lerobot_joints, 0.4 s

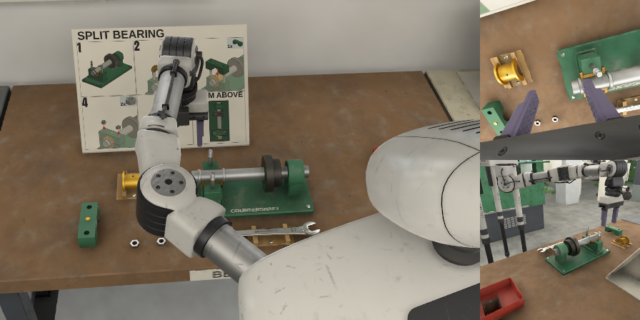R joints -36 99 90 63 -98 -94 -9, 882 48 1031, 0 0 -100, -31 -95 0, 62. Torso joints 685. Camera -80 343 1908, 67 -30 -68, -39 -92 3
{"j1.pos": -36.2, "j2.pos": 98.9, "j3.pos": 89.6, "j4.pos": 63.2, "j5.pos": -97.9, "j6.pos": -94.5, "j7.pos": -9.3, "grip.pos": 57, "t1.pos": 685.3}

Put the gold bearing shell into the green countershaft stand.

{"j1.pos": -34.0, "j2.pos": 97.2, "j3.pos": 90.8, "j4.pos": 47.9, "j5.pos": -95.7, "j6.pos": -94.2, "j7.pos": 3.9, "grip.pos": 57, "t1.pos": 687.7}
